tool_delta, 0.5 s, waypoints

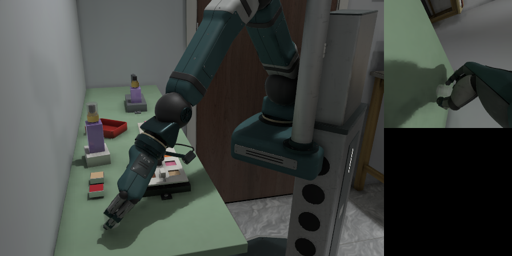R -153 396 554, -57 82 5, -9 0 -100, 22, tips 15 21 124, 15 73 125, 6 43 75. Camera 1218, 0 36 93, 100 0 0

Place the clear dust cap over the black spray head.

R489493486501500501492t500506500i500494500m500500500
